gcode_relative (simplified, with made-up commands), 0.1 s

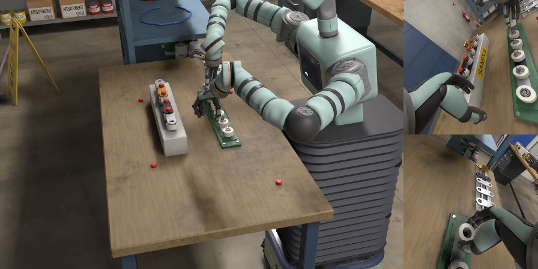R 429 -265 56, 26 16 -95, -47 -84 -27, 31, tips 13 17 104, 20 61 105, 5 60 105. L 505 98 132, 0 0 -100, -71 70 0, 50, tips 13 -8 105, 20 -70 105, 5 -70 105. Base. Camera 771 1465 936, -15 -83 -53, -98 20 -4

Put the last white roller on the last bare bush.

T1 G91 G1 X0.0 Y-0.2 Z-1.8 A0.0 B0.0 C0.0 S15.9
T2 G91 G1 X0.0 Y0.0 Z0.0 A0.0 B0.0 C0.0 S50.3
